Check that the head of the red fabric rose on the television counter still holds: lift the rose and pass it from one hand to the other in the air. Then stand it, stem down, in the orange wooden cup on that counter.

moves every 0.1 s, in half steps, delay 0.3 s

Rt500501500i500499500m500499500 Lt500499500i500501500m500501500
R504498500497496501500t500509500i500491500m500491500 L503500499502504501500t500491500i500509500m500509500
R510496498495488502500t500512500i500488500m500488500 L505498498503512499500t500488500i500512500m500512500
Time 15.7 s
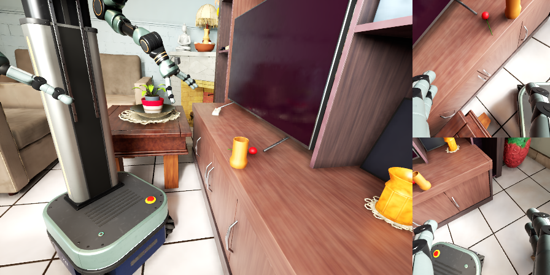C521 R422525329572568489476511404126t500425646i512574647m488574647e308453346 L475534458558581494445534424126t500575645i512426647m488426647e383451501

R526488494492480502500t500511499i500489499m500489499 L511496497505522498500t500489500i500511500m500511500
R546480491492474502500t500508499i500490499m500490499 L519496494507530499500t500492500i500511500m500511500
R563474488489470503500t500506500i500489500m500489500 L528494490509532500500t500494500i500511500m500511500
R573470487486468504500t500506500i500488500m500488500 L533490488510534498500t500494500i500511500m500511500
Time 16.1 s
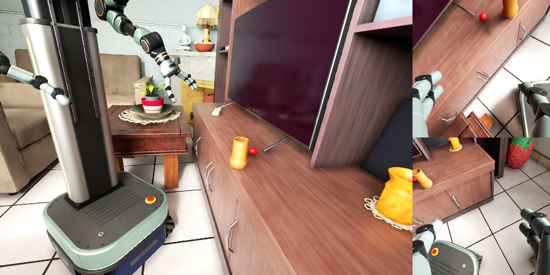C521 R425524328572569493484507402108t500437646i512562647m488562647e309454342 L476534458558581491438536430109t500564646i512438647m488438647e386451505

R576468489489468503500t500506500i500488500m500488500 L535488485508534498500t500494500i500511500m500511500
R582466487489466503500t500507500i500488500m500488500 L538488484510536498500t500493500i500511500m500511500
R585466486487466502500t500508500i500489500m500489500 L541488483510534498500t500492500i500511500m500511500
R587464486486468504500t500509500i500495500m500495500 L543486482510534498500t500492500i500504500m500504500
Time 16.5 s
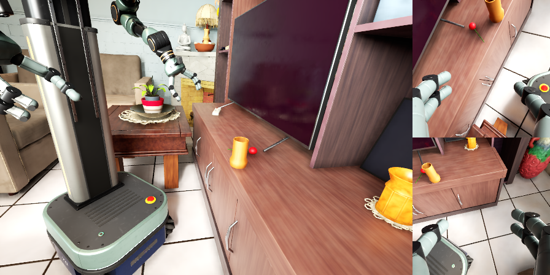C521 R439518326571570504507498400086t500445646i512548647m488548647e321467340 L483532455555581482423541450088t500556646i512451647m488451647e400453518

R589464486486468504500t500509500i500496500m500496500 L544484481508534498500t500491500i500505500m500505500
R592464486487466502500t500509500 L546484482510536498500t500491500
R590466485489468503500t500501500i500496500m500496500 L548482483509534500500t500501500i500501500m500501500
R590468485488468505500t500513498i500487498m500487498 L549480481509534500500t500493499i500509499m500509499
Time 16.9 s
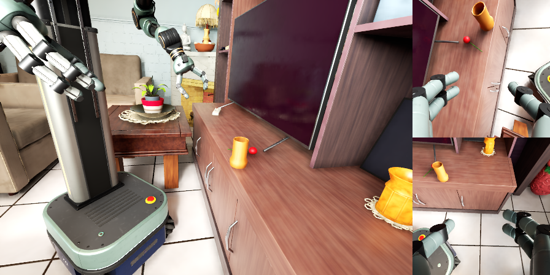C521 R458511323567573514532489406067t500455646i512539647m488539647e346485342 L492529451550582474414545475069t500546646i512460647m488460647e422453528

R592468486486468504500t500504500i500497500m500497500 L549480481508534498500t500496500i500501500m500501500
R591470487486468504500t500516498i500492499m500492499 L549478481508534498500
R587470490487468502500t500497501i500507501m500507501 L549474481510536498500t500499500
R587470490487468502500 L549472481510536498500i500499500m500499500
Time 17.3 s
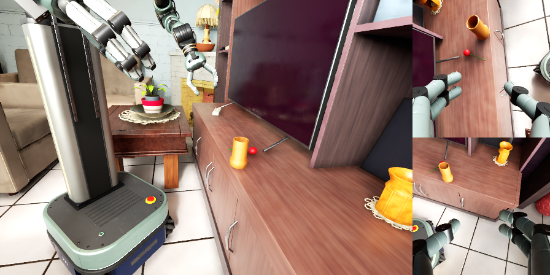C521 R478504320561576523554482418048t500465645i512530646m488530646e379490342 L503525447543584467411546501057t500539646i512466647m488466647e450446534

R583476490487468502500 L549472481508534498500
R580480491487468502500t500497500 L547472480508534498500
R574484494487470502500i500501500m500501500 L546470482508532498500
R566490499487472502500 L542470486508530498500
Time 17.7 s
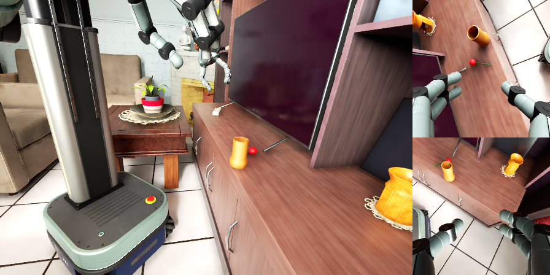C521 R498499318552580531573477436056t500463646i512536647m488536647e406483340 L514520442534586463416546528058t500538646i512463647m488463647e474433532

R551500502487476502500 L541470488508530498500
R529508504491482500500 L539472487507528499500
R512506504496490500500 L540470485507530499500
R503502499 L543466484508534498500
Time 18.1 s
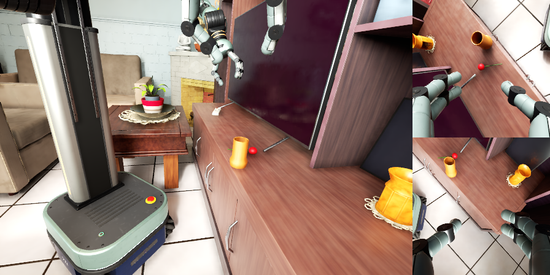C521 R512498318543584534586474456058t500462646i512537647m488537647e423472338 L524514439526588461425544550058t500538646i512463647m488463647e480432529

L543466484509534496500
L543466484508534498500
L543464484510534498500
L542466486511534497500
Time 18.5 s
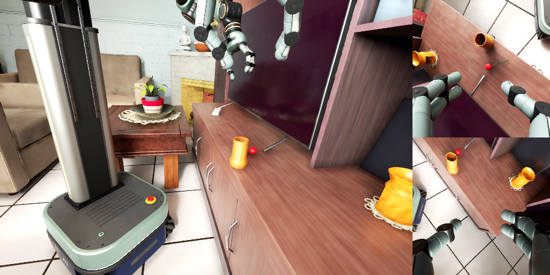C521 R514499318541585534588473461058t500462646i512537647m488537647e425470338 L534508435518591462440541569058t500538646i512463647m488463647e479447524

L540466485509536496500
L537468486508536498500
L534470487510534498500
L532474487511534497500
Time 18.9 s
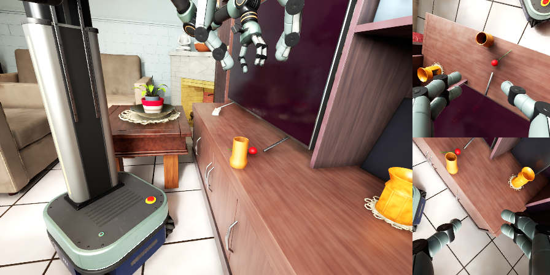C521 R514499318541585534588473460058t500462646i512537647m488537647e425471338 L543501432509593464461537585058t500538646i512463647m488463647e483461510

L527480487511534497500
L522488489510532498500
L514496491508528498500
L504502493505520498500
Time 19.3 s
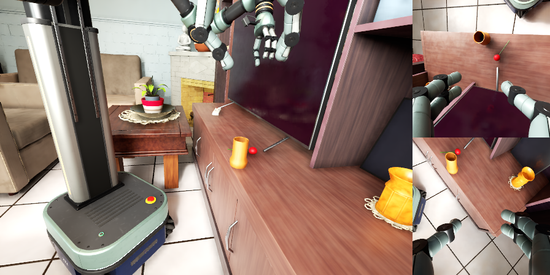C521 R514499318541585534588473460058t500462646i512537647m488537647e425471338 L551496429501595469485531594058t500538646i512463647m488463647e490467493

L499504497503512499500
L498500499
L498498499501500498500
hold
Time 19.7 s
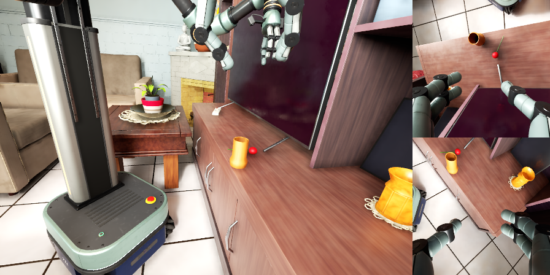C521 R514499318541585534588473460058t500462646i512537647m488537647e425471338 L553496428497596473501527596058t500538646i512463647m488463647e493469485

hold
hold
R496496500
L496496503
R496496500
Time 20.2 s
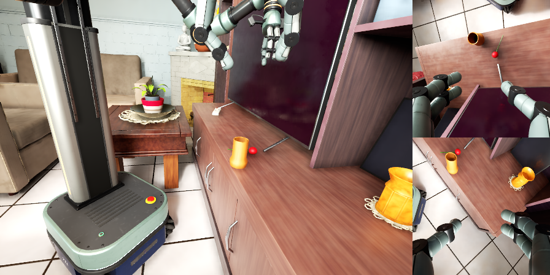C521 R514499318541585534588473460058t500462646i512537647m488537647e425471338 L553496427497596474501526596058t500538646i512463647m488463647e493469485

hold
L496496500
hold
L497498501
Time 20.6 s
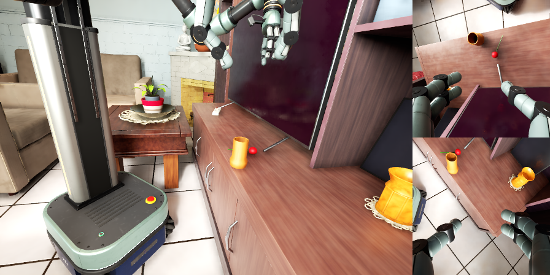C521 R514498318541585534588473460058t500462646i512537647m488537647e425471338 L553496428497596474501526596058t500538646i512463647m488463647e493469485

R497504501 L498502499
R497512501e501510498 L498510499e501514494
R497520501e502522496 L497520501e503524495
R498526499e502530496 L497528501e502534496
R498532499e502534496 L498532499e503538495
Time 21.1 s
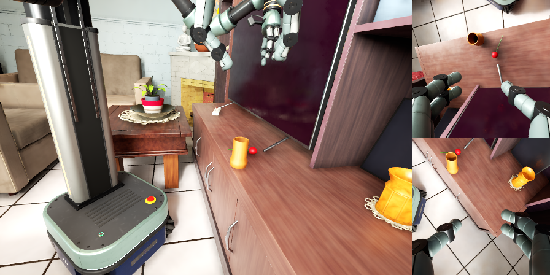C521 R514500318541585534588473460058t500462646i512537647m488537647e425472338 L553497428497596474501526596058t500538646i512463647m488463647e492470485

R497540501e501538498 L498538499e500542496
R496548500e498542499 L497548501e498544495
R497550501e498540499 L497550501e497546496
R498542499e501538498 L497540501e500542496
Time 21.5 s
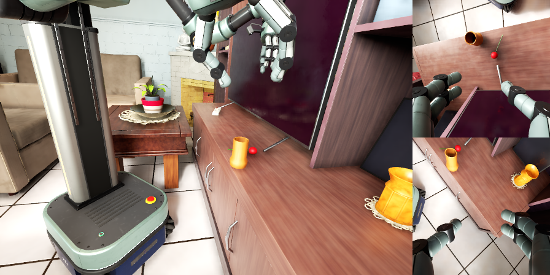C521 R514508318541585534588473460058t500462646i512537647m488537647e425480338 L553505428497596474501526596058t500538646i512463647m488463647e493478485

R498538499e502538496 L496538500e500542496
R498536499e502538496 L498536499e500542496
R497540501e501540498 L498540499e501544494
R497540501e501540498 L497540501e500542496
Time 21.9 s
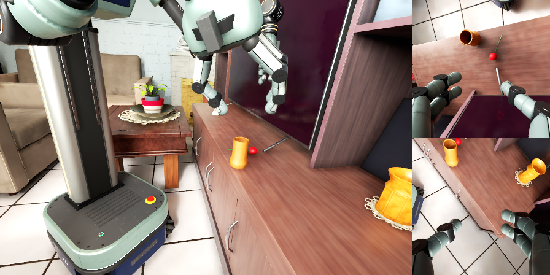C521 R514518318541585534588473460058t500462646i512537647m488537647e424489338 L552515428497596474501526596058t500538646i512463647m488463647e492487485

R497538501e501538498 L497538501e500542496
R497534501e502538496 L497534501e502540496
R498538499e502538496 L498536499e502542496
R498540499e502540496 L498538499e501544494
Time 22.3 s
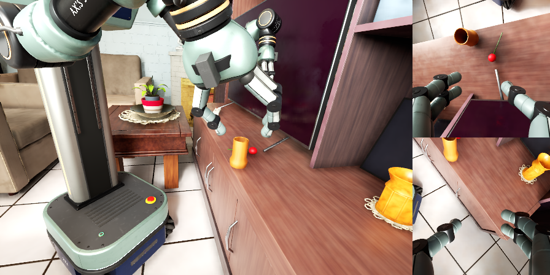C521 R514527318541585534588473460058t500462646i512537647m488537647e424498338 L553525428497596474501526596058t500538646i512463647m488463647e492497485

R498540499e501540498 L498540499e500544496
R497538501e501540498 L497538501e500542496
R497540501e501540498 L497540501e500542496
R497538501e501538498 L497538501e500542496
